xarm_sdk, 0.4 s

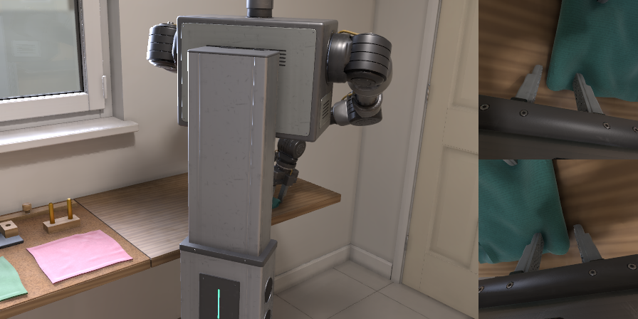R 438 49 18, -4 23 -97, 86 -49 -15, 47. L 490 145 18, -19 -5 -98, -86 49 14, 48. Base. Camera -1161 -406 697, 89 33 -31, 35 -93 3
right.set_servo_cartesian([438.0, 49.1, 18.3, -171.3, -10.1, 58.9])
right.set_gripper_position(366)
left.set_servo_cartesian([489.9, 145.5, 17.7, 172.0, -8.0, -118.7])
left.set_gripper_position(369)
base.move(0.0, 0.0, 0.0)

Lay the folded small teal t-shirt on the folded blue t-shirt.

right.set_servo_cartesian([435.6, 50.5, 16.4, -170.6, -10.1, 58.9])
right.set_gripper_position(319)
left.set_servo_cartesian([488.0, 146.5, 15.9, 171.0, -8.0, -118.6])
left.set_gripper_position(366)
